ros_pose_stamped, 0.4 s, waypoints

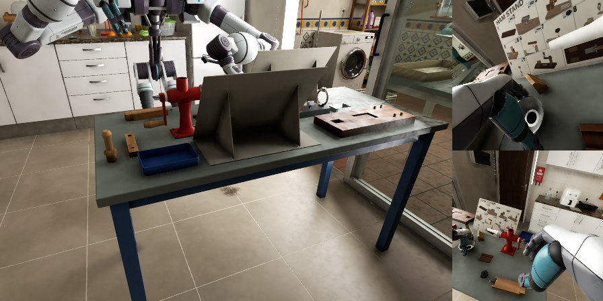R 565 -232 1130, 1 34 -94, 100 0 1, 45, tips 21 26 154, 34 91 155, 9 91 155. L 711 197 833, 0 0 -100, -84 -54 0, 118, tips 22 12 153, 33 -126 155, 9 -128 154. Base. Camera 1776 -312 1230, -81 35 -47, 39 92 1
right_pose: {position: {x: 0.5645, y: -0.2318, z: 1.1298}, orientation: {x: -0.696, y: -0.696, z: -0.125, w: 0.121}}
right_gripper: {position: 0.0446}
right_thumb: {thumb_x: 0.0214, thumb_y: 0.0258, thumb_z: 0.1535}
right_index: {index_x: 0.0338, index_y: 0.0908, index_z: 0.1546}
right_middle: {middle_x: 0.0093, middle_y: 0.0909, middle_z: 0.1545}
left_pose: {position: {x: 0.7113, y: 0.1970, z: 0.8326}, orientation: {x: -0.877, y: 0.481, z: -0.002, w: 0.001}}
left_gripper: {position: 0.1181}
left_thumb: {thumb_x: 0.0219, thumb_y: 0.0118, thumb_z: 0.1525}
left_index: {index_x: 0.0332, index_y: -0.1256, index_z: 0.1550}
left_middle: {middle_x: 0.0095, middle_y: -0.1278, middle_z: 0.1545}
base: {forward: 0.0000, left: 0.0000, turn_left: 0.000}

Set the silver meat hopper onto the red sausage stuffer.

right_pose: {position: {x: 0.5643, y: -0.2317, z: 1.1293}, orientation: {x: -0.696, y: -0.696, z: -0.125, w: 0.121}}
right_gripper: {position: 0.0448}
right_thumb: {thumb_x: 0.0212, thumb_y: 0.0260, thumb_z: 0.1533}
left_pose: {position: {x: 0.7139, y: 0.1980, z: 0.8326}, orientation: {x: -0.904, y: 0.427, z: 0.001, w: 0.000}}
left_gripper: {position: 0.1185}
left_thumb: {thumb_x: 0.0219, thumb_y: 0.0120, thumb_z: 0.1526}
left_index: {index_x: 0.0330, index_y: -0.1294, index_z: 0.1537}
left_middle: {middle_x: 0.0095, middle_y: -0.1280, middle_z: 0.1544}
base: {forward: 0.0000, left: -0.0001, turn_left: 0.000}
